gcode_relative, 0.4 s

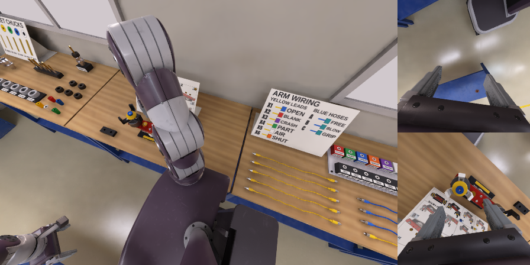R 301 -384 283, 0 0 -100, 67 74 0, 80. L 398 195 146, 0 0 -100, -84 54 0, 89. Base. Head -69 61. Camera -35 -62 824, 17 -46 -87, -93 -36 0

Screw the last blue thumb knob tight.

T1 G91 G1 X4.6 Y0.1 Z-0.2 A0.2 B0.0 C41.4 S79.9
